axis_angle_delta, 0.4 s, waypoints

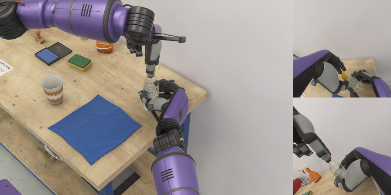R 862 -132 998, 18 94 -30, 98 -17 4, 51, tips 29 43 218, 36 121 219, 7 120 220, -21 116 212, -48 117 191. L 867 -126 1121, 0 0 -100, -78 -63 0, 45, tips 26 -46 217, 42 -117 219, 11 -118 219, -17 -71 116, -37 -68 104. Camera -6 -927 2129, 51 49 -71, 68 -73 -1

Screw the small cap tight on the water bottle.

right position: 0.0 0.0 -0.1; rotation: -0.08 0.99 0.07 0.4; gripper: 3.6; thumb: 0.1 4.4 -1.4; index: -0.1 -2.4 -0.6; middle: 0.1 -1.6 -0.5; ring: 0.0 -0.4 -0.1; little: 0.0 0.1 0.0
left position: 0.0 -0.1 0.0; rotation: 0.08 0.08 -0.99 0.8; gripper: 3.6; thumb: 0.0 -0.4 0.0; index: 0.0 0.4 0.0; middle: 0.0 0.5 0.0; little: 0.1 0.0 -0.1
